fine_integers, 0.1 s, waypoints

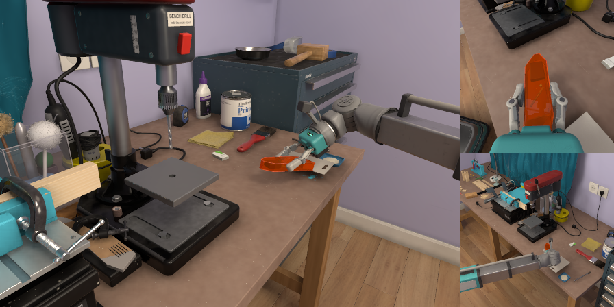R 724 441 820, -20 83 -51, 97 24 0, 38. Camera 96 685 1138, 90 -16 -41, -17 -99 2
72417,44127,82021,-13703,-17384,-7716,3755

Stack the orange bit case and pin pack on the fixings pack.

73642,42831,82225,-15239,-16426,-8588,2776
